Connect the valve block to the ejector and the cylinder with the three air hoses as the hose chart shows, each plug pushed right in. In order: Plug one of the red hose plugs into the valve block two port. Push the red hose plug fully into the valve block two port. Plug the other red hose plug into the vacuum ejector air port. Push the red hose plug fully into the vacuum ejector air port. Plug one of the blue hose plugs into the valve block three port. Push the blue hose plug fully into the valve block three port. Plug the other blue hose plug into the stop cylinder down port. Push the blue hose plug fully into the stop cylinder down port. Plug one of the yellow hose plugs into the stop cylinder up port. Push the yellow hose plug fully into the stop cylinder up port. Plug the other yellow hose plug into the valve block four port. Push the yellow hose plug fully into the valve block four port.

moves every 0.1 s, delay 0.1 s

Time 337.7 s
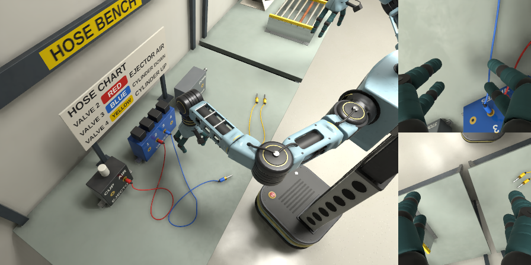C556 R643649488500600500422500438112t519434631i519566631m481566631r481434631e710628499 L504699372501600494405499470059t519538631i519462631m481462631r481537631e558642319

L531497472496541499500
L531498473496541499500
L531498473496541499500
L531497474496541500500e531504474
L532497474496541500500e533505474
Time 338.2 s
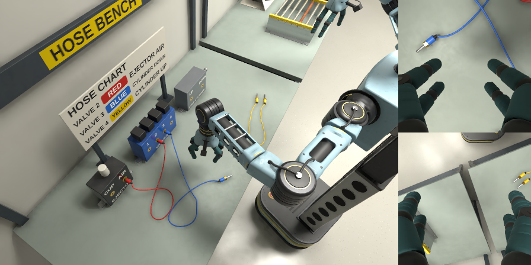C556 R643649488500600500422500438112t519434631i519566631m481566631r481434631e710628499 L517698360496599489405499531059t519538631i519462631m481462631r481537631e570643306

L532497476497541501500e536504475
L531500477497539501500e538503477
L528504480497536501500e537503480
L521514485498529501500e530502486
L514523491499523501500
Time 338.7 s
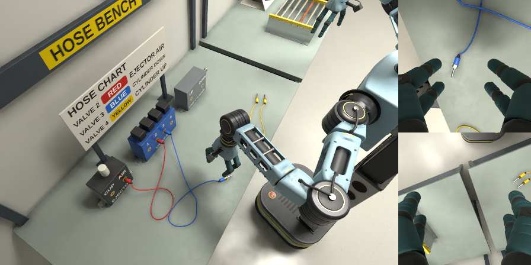C556 R643649488500600500422500438112t519434631i519566631m481566631r481434631e710628499 L529698350486599490439500579059t519538631i519462631m481462631r481537631e586645295

L508524496500515500500
L504520498500509500500
L502511500
hold
hold
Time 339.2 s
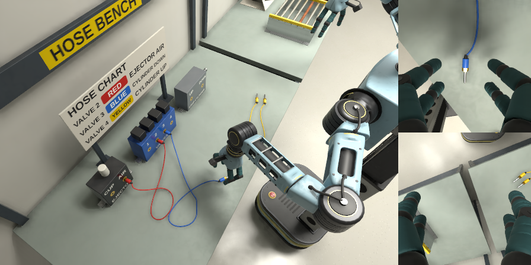C556 R643649488500600500422500438112t519434631i519566631m481566631r481434631e710627499 L531707349484598492455500589059t519538631i519462631m481462631r481537631e589644294

hold
L497510497500501500500t500494500i500506500m500506500r500494500
L493521495t500488500i500512500m500512500r500488500
L489529494500502500500t500488500i500512500m500512500r500488500
L489530494500502500500t500488500i500512500m500512500r500488500e490501504
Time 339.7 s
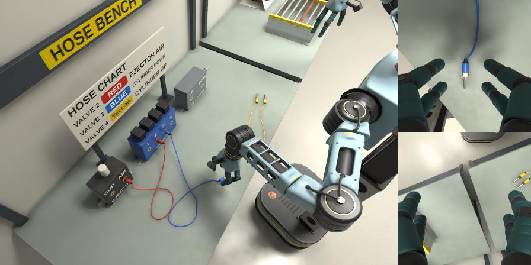C556 R643649488500600500422500438112t519434631i519566631m481566631r481434631e710627499 L529713347485599492456500590041t519528631i519471631m481471631r481529631e587644295

L493526496t500495500i500505500m500505500r500495500e491502504
L497520498t500496499i500507499m500506499r500494499e495503502
L500514500t500496500i500504500m500504500r500496500
L501511501i500505500m500505500r500496500
L501509500t500499500i500503500m500503500r500498500
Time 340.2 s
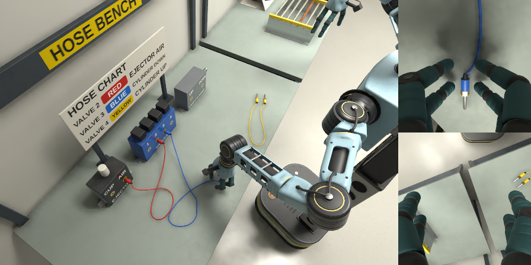C556 R643649488500600500422500438112t519434631i519566631m481566631r481434631e710628499 L527722347485599492457500590024t519520631i519479631m481479631r481521631e584644296

L501507500t500495499i500508498m500508498r500492498
L501504500t500498500i500502500m500502500r500498500
Lt500496499i500506498m500506498r500494498
Lt500493498i500509497m500510497r500490497
Li500511497m500511497r500489497
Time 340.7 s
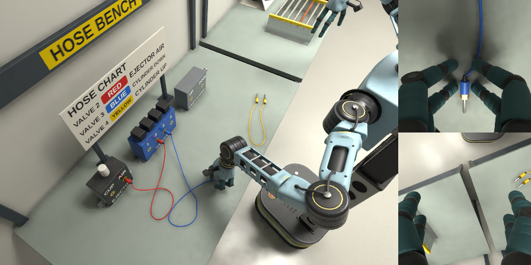C556 R643649488500600500422500438112t519434631i519566631m481566631r481434631e710628499 L527724347485599493457500590011t519514630i519487629m481485629r481515629e583644297

Lt500494498i500508497
Li500505498m500509498r500492498
hold
Lt500499500
Li500501500
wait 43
L500502499
L500501499
L500500499
L500499499
L501496499
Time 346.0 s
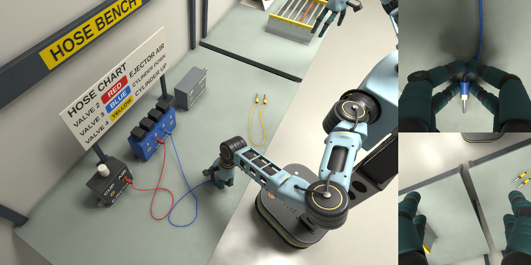C556 R643649488500600500422500438112t519434631i519566631m481566631r481434631e710628499 L527723347485599492457500590000t519509628i519494627m481488629r481513629e583644297

L501491499
L502485499
L502479500
L502476500e507503497
L501479500e504501498
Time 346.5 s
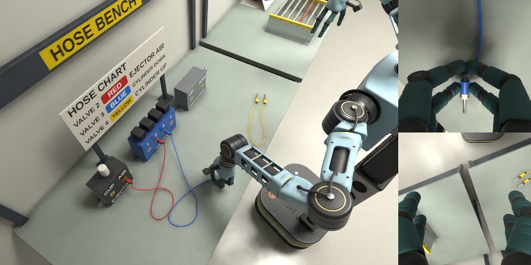C556 R643649488500600500422500438112t519434631i519566631m481566631r481434631e710628499 L527718347484598493457500590000t519509628i519494627m481488630r481513629e586644296

L501487500e502500499
hold
hold
hold
hold
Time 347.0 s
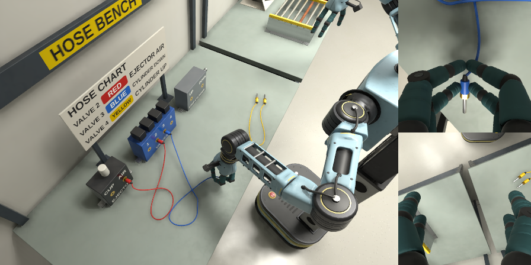C556 R643649488500600500422500438112t519434631i519566631m481566631r481434631e710628499 L527714347485599492457500590000t519509628i519494627m481488630r481513629e586644295

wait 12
L501491499500497500500
L502483500500492500500
L502474503500486500500
L503471510500481500500e491503504
L503477524500476500500e477503511
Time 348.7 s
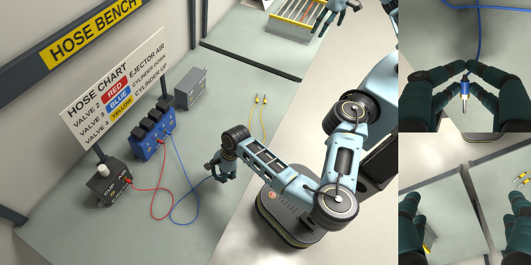C556 R643649488500600500422500438112t519434631i519566631m481566631r481434631e710628499 L528706348486599491445500583000t519509628i519494627m481488630r481513629e586644296

L504487539500472500500e464504520
L505496549501470499500
L506500553501470499500
L506502554501470499500
L507502554501470499500
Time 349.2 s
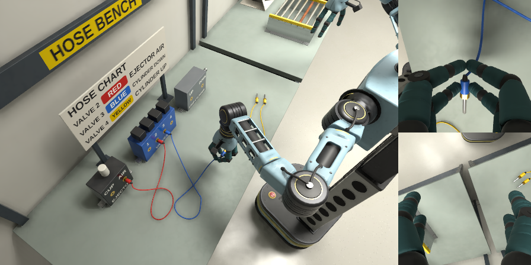C556 R642649488500600500422500438112t519434631i519566631m481566631r481434631e710628499 L529704368492599486414500552000t519509628i519494627m481488630r481513629e568644307

L506501555502470500500
L507501556502470500500
L507501557502469500500
L507501557502469500500
L506501557502470500500
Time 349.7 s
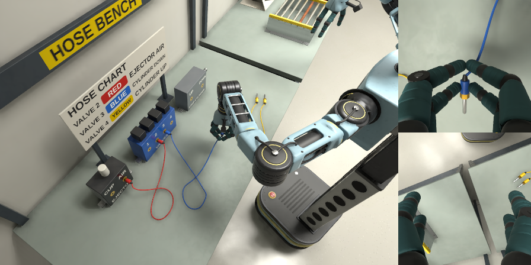C556 R643649488500600500422500438112t519434631i519566631m481566631r481434631e710628499 L532705393499599485400500507000t519509628i519494627m481488630r481513629e552642327

L507500558502470501500
L507500558502470501500
L507500558502470501500
L506501558502470501500
Re499501500 L506502558502470501500e495498553
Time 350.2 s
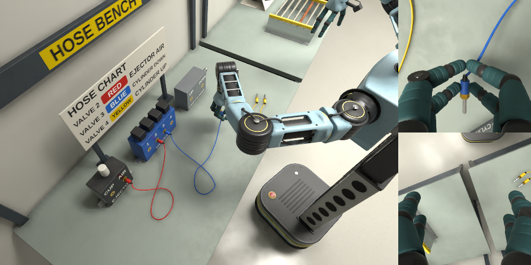C556 R643649488500600500422500438112t519434631i519566631m481566631r481434631e710628499 L535705419505599487407500462000t519509628i519494627m481488630r481513629e546641350

L506502559502469501500
L505501559502469502500
L503502557502471502500
L499504553502473502500
L491509543502478502500
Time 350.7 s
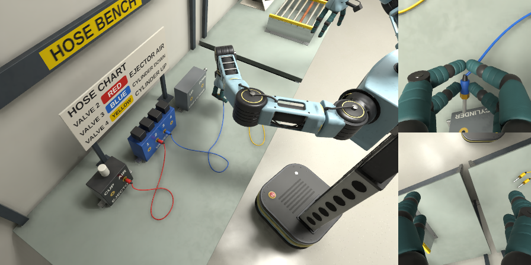C556 R643649488500600500422500438112t519434631i519566631m481566631r481434631e710628499 L537707445509599491434499425000t519509628i519494627m481488630r481513629e547642374

L484512533502483501500
L483512520502489501500
L486509511502493501500
L492505504
hold
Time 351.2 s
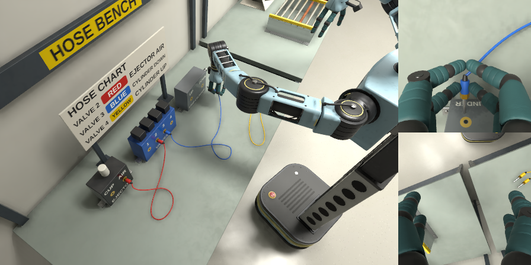C556 R643649488500600500422500438112t519434631i519566631m481566631r481434631e710628499 L531712455509599494448500415000t519509628i519494627m481488630r481513629e551645386

hold
hold
hold
L500499499
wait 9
L497499501500499500500t500498499i500502499m500509496r500490496
L494499503500498501500i500503499
